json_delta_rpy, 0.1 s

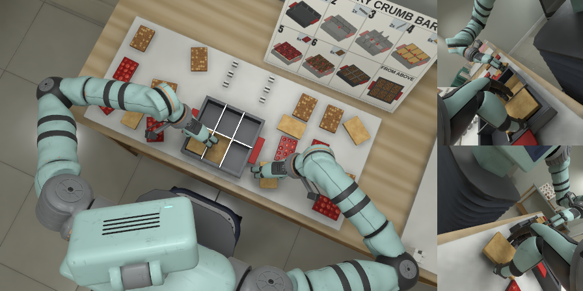R 341 -160 39, 0 0 -100, -37 93 0, 48, tips 12 8 105, 18 69 105, 3 70 106. L 348 58 71, -2 0 -100, 1 100 0, 50, tips 12 -8 104, 18 -70 105, 3 -70 105. Base. Camera 181 -77 1112, 16 7 -98, 41 -91 0

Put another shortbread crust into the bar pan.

{"right": {"position": {"x": 2.3, "y": 3.1, "z": 15.4}, "rotation": {"roll": 0.0, "pitch": 0.0, "yaw": -0.5}, "grip": 0.38, "thumb": {"thumb_x": 0.5, "thumb_y": 4.1, "thumb_z": -1.0}, "index": {"index_x": -0.5, "index_y": -3.1, "index_z": -0.5}, "middle": {"middle_x": 0.0, "middle_y": -1.3, "middle_z": -0.2}}, "left": {"position": {"x": -0.3, "y": 3.6, "z": 5.0}, "grip": 0.71, "thumb": {"thumb_x": 0.0, "thumb_y": 1.2, "thumb_z": 0.0}}}
